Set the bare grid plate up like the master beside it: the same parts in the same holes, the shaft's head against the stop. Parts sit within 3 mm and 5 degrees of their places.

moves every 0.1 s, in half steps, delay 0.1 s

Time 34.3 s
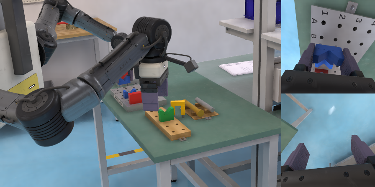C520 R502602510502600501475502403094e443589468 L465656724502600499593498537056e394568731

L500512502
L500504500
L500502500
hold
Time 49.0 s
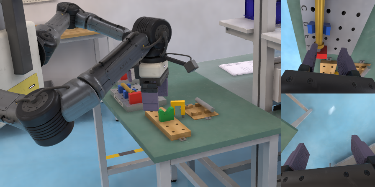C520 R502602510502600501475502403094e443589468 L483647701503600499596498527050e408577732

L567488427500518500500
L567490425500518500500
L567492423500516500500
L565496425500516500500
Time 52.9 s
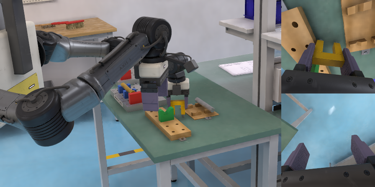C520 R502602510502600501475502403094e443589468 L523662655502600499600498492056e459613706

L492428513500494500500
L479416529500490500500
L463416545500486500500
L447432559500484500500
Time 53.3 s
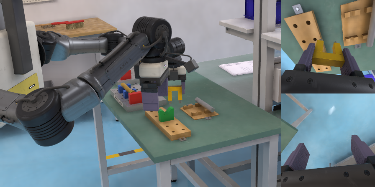C520 R502602510502600501475502403094e443589468 L520647659502600499600497498056e457608710

L438452568500484500500
L431470573500482502500
L427484576498482502500
L428494580498484500500
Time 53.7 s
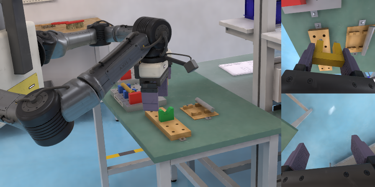C520 R502602510502600501475502403094e443589468 L508638672503600499600497509056e442598721

L430502582500484500500
L430506582500484500500
L430506582500484500500e404440520
L430508580500484500500e409448512
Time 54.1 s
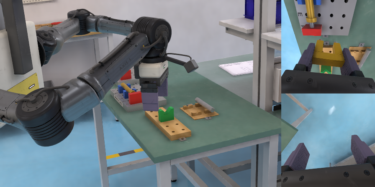C520 R502602510502600501475502403094e443589468 L492638690503600499598497522056e420585730

L431512575500484500500
L438518568500486502500
L445524559500488502500
L458532548500492500500
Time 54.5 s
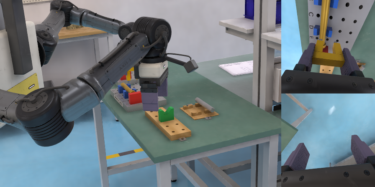C520 R502602510502600501475502403094e443589468 L477641706503600499594498533056e402574732

L467538539
L479538525
L490532513
L495522505
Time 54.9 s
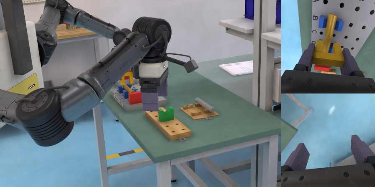C520 R502602510502600501475502403094e443589468 L470649715503600499593498536056e395570731

L498514502
hold
hold
hold
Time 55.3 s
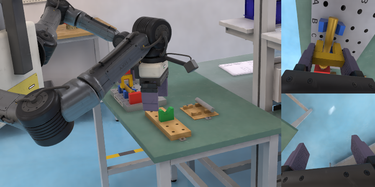C520 R502602510502600501475502403094e443589468 L469652716503600499593498536056e396571731

L500502500
L500506500
L500510500
L500510500
L500510500
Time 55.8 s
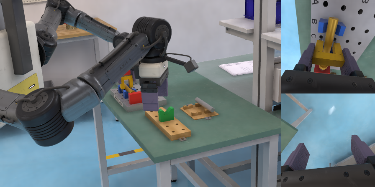C520 R502602510502600501475502403094e443589468 L469654716503600499593498536056e397571731

L500510502
L500512502
L500510500
L500510498
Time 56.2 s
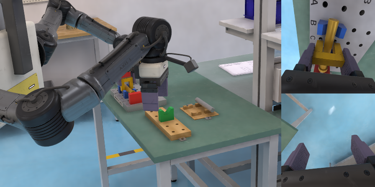C520 R502602510502600501475502403094e443589468 L469656716503600499593498536056e398572731

L500510500
L500510500
L500510500
L500512500
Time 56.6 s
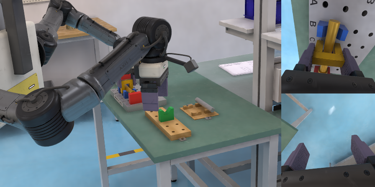C520 R502602510502600501475502403094e443589468 L469658716503600499593498536056e399572732

L500512500
L500510500
L500510500
L500510502
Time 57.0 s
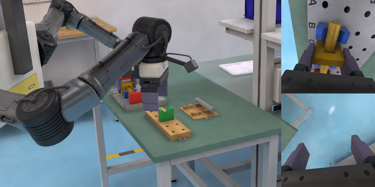C520 R502602510502600501475502403094e443589468 L469661716503600499593498536056e400573732

hold
hold
L500504500
L500502500500498500514
hold
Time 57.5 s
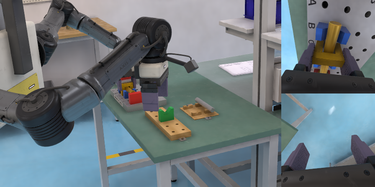C520 R502602510502600501475502403094e443589468 L469661716502600499593498536056e400573732

hold
hold
hold
hold
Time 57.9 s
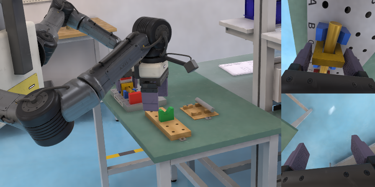C520 R502602510502600501475502403094e443589468 L469662716503600499593498537070e400573732

L500498502
L500490500e492504501
L500478500500502500500
L500460500
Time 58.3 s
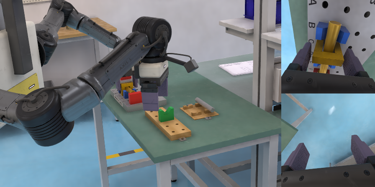C520 R502602510502600501475502403094e443589468 L469661716503600499593498537070e399573732

L496444501500500500524
L484428502
L470420502
L458424503
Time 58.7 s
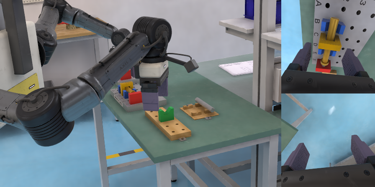C520 R502602510502600501475502403094e443589468 L467646716503600499593498537070e393569731

L454434504e438474486
L460448503
L468462502
L478474501
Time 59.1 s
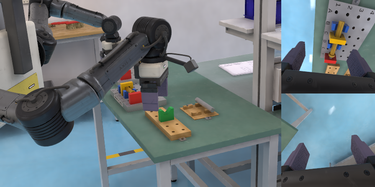C520 R502602510502600501475502403094e443589468 L459634717503600499593498537094e381563728

L488484500
L494494501
hold
hold
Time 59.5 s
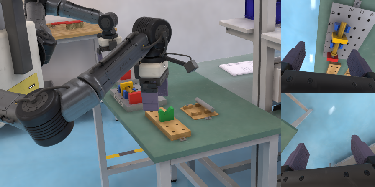C520 R502602510502600501475502403094e443589468 L455630717503600499593498537094e376561726

hold
hold
hold
hold
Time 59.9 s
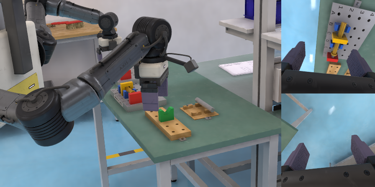C520 R502602510502600501475502403094e443589468 L455630717503600499593498537094e376561726

hold
hold
hold
hold
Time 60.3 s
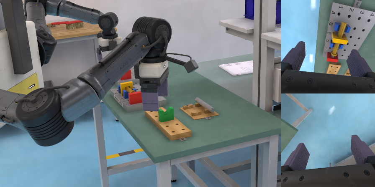C520 R502602510502600501475502403094e443589468 L455630717503600499593498537094e376561726

done
